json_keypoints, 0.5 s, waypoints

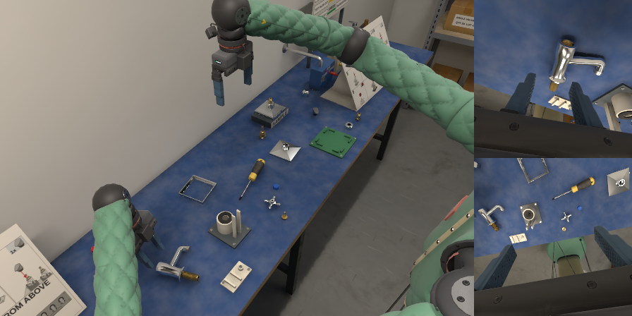R 740 8 447, 0 0 -100, 0 -100 0, 110. L 753 374 113, -35 -10 -93, 28 -96 0, 48. Base. Camera 232 652 965, 45 -57 -68, -80 -60 -3
{"right": {"points": [740.2, 8.6, 567.2, 740.1, 73.2, 447.0, 740.0, -56.8, 447.4]}, "left": {"points": [795.6, 386.1, 224.9, 762.8, 341.5, 113.0, 744.1, 407.1, 113.2]}, "base": [0.0, 0.0, 0.000]}

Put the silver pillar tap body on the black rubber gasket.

{"right": {"points": [740.3, 8.6, 567.1, 740.1, 73.3, 446.9, 740.1, -56.7, 447.3]}, "left": {"points": [823.9, 378.3, 200.9, 788.3, 332.9, 90.3, 768.9, 398.3, 90.7]}}
